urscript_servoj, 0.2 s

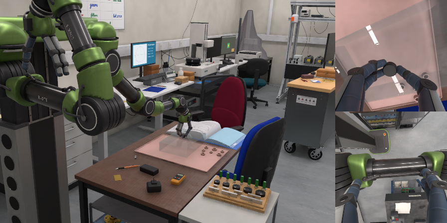R joints 2 78 132 2 111 -1, 252 -228 1431, 0 0 -100, 100 0 0, 126, tips 0 -75 146, 12 74 147, -12 74 147. L joints 84 42 46 16 -53 154, 171 891 846, -2 -4 -100, 45 89 -5, 20, tips 0 18 144, 12 -18 147, -12 -18 147. Torso joints 639. Base. Camera 978 -836 1586, -45 84 -29, 88 48 3
servoj([0.0417, 1.3548, 2.2978, 0.0287, 1.9329, -0.0217]) # right
rq_move(0) # right
set_thumb([0.000, -0.075, 0.146]) # right
set_index([0.012, 0.074, 0.147]) # right
set_middle([-0.012, 0.074, 0.147]) # right
servoj([1.4687, 0.7246, 0.8094, 0.2711, -0.9305, 2.6806]) # left
rq_move(215) # left
set_thumb([0.000, 0.018, 0.144]) # left
set_index([0.012, -0.018, 0.147]) # left
set_middle([-0.012, -0.018, 0.147]) # left
set_torso([0.639])
set_base([0.000, 0.000, 0.0000])

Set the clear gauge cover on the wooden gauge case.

servoj([0.0443, 1.3541, 2.2986, 0.0301, 1.9328, -0.0235]) # right
servoj([1.4669, 0.7054, 0.9013, 0.2568, -0.9999, 2.7056]) # left
rq_move(244) # left
set_thumb([0.000, -0.006, 0.133]) # left
set_index([0.012, 0.003, 0.138]) # left
set_middle([-0.012, 0.003, 0.138]) # left
set_base([0.000, 0.000, 0.0002])
